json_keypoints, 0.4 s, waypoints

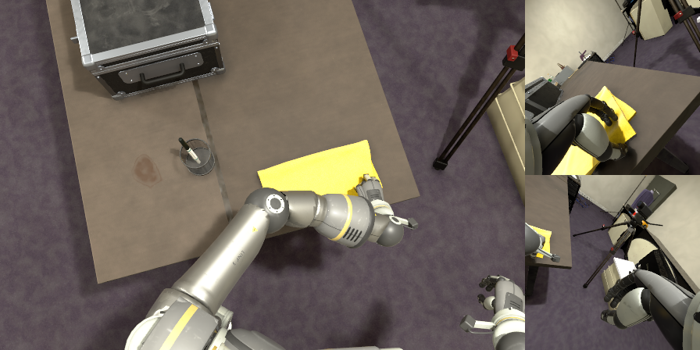R 629 -306 254, 0 0 -100, 100 0 0, 11, tips 12 28 105, 20 51 105, 5 51 105, -8 34 55, -18 33 50. L 759 -31 16, 9 7 -99, -81 -58 -11, 37, tips 12 -15 105, 20 -64 105, 5 -65 105, -8 -34 55, -18 -33 50. Camera 451 115 1181, 17 11 -98, 50 -87 -1
{"right": {"points": [629.5, -306.0, 374.3, 613.8, -305.9, 254.3, 644.7, -305.8, 254.3], "thumb": [12.3, 27.6, 104.7], "index": [20.1, 51.2, 105.4], "middle": [5.0, 50.9, 105.1], "ring": [-8.1, 34.2, 55.0], "little": [-17.9, 32.9, 50.2]}, "left": {"points": [748.5, -39.4, 134.7, 736.5, -47.5, 12.3, 782.2, -14.6, 18.8], "thumb": [12.2, -15.2, 104.8], "index": [20.0, -64.4, 105.3], "middle": [5.2, -64.6, 105.0], "ring": [-8.2, -33.7, 55.3], "little": [-17.8, -33.0, 50.3]}}

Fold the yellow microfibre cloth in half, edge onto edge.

{"right": {"points": [629.9, -306.2, 373.8, 614.0, -306.1, 253.8, 645.0, -306.0, 253.7], "thumb": [12.3, 27.4, 104.8], "index": [20.1, 51.4, 105.4], "middle": [5.0, 51.0, 105.0], "ring": [-8.1, 34.2, 55.1], "little": [-17.7, 32.3, 50.3]}, "left": {"points": [763.1, -29.2, 136.5, 759.8, -31.0, 16.2, 776.0, -19.3, 17.2], "thumb": [15.4, -47.9, 94.5], "index": [18.3, -45.9, 101.6], "middle": [5.1, -47.1, 100.1], "ring": [-8.2, -33.7, 52.3], "little": [-17.3, -33.0, 47.8]}}
